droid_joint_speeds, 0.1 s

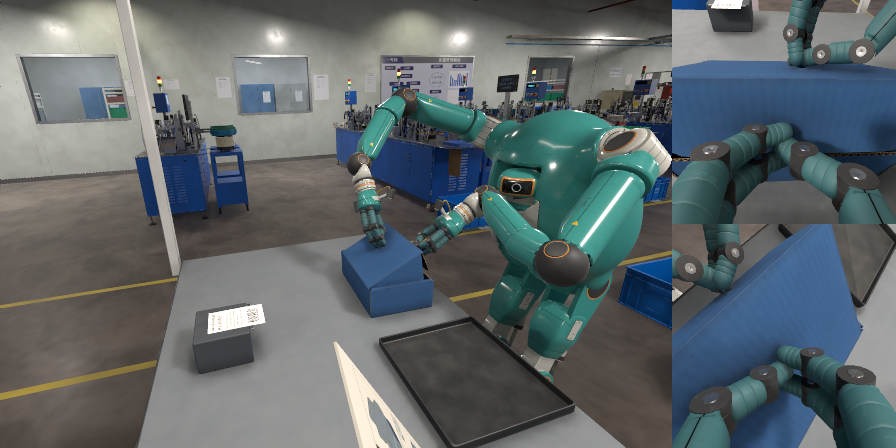R joints 124 40 -131 79 -2 40 141, 545 -17 936, -3 57 -82, 71 59 38, 0, tips 0 -1 143, 12 2 145, -12 2 145. L joints 64 31 -69 130 0 -104 172, 451 13 914, 84 -9 -54, -11 -99 0, 0, tips 0 1 143, 12 -2 144, -12 -1 145. Torso joints 461. Base. Camera 903 810 1304, -26 -91 -33, -96 29 -3

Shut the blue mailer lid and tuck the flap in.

[-0.02, 0.00, 0.00, -0.01, 0.00, 0.00, -0.01, 1.00, 0.000, 0.000, 0.000, 0.000, 0.000, 0.000, 0.000, 0.000, 0.000, -0.03, -0.03, 0.01, -0.02, -0.04, -0.02, -0.06, 1.00, 0.000, 0.000, 0.000, 0.000, 0.000, 0.000, 0.000, 0.000, 0.000, 0.000, 0.000, 0.000, 0.00]
